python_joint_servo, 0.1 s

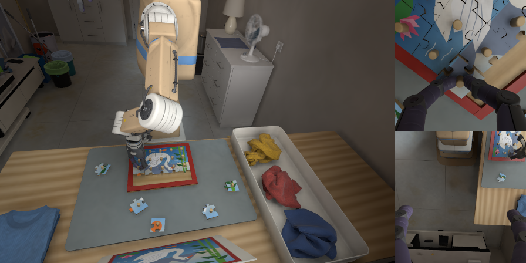R joints 164 -19 -132 72 7 83 147, 279 54 616, 0 0 -100, 0 100 0, 126, tips 0 -74 146, 0 74 147. L joints 2 68 -55 114 -46 -40 64, 141 392 58, 0 0 -100, -71 71 0, 7, tips 0 11 146, 0 -12 146. Torso joints 668. Base. Camera 59 970 805, -21 -71 -68, -98 19 10
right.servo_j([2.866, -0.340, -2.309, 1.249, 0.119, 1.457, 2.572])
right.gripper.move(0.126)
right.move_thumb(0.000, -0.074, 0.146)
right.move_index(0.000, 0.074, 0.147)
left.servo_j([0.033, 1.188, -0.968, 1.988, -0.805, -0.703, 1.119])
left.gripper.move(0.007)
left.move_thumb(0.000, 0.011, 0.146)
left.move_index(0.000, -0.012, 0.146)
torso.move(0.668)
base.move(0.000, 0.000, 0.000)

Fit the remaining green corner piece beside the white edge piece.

left.servo_j([0.028, 1.179, -0.971, 1.970, -0.787, -0.701, 1.098])
left.gripper.move(0.000)
left.move_thumb(0.000, 0.003, 0.142)
left.move_index(0.000, 0.001, 0.141)
